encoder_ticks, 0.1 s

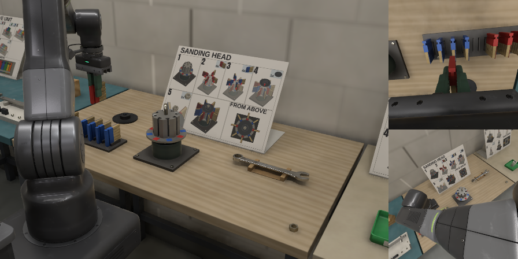R joints -40 38 80 1 61 42, 499 286 166, -1 1 -100, 5 100 1, 11. Torso joints 477. Base. Camera -416 -582 603, 79 44 -42, 49 -87 1
1593,2482,2963,2054,2747,2531,11,477,0,0,2048

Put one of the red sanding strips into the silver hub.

1649,2458,2986,2050,2750,2477,0,477,0,0,2048
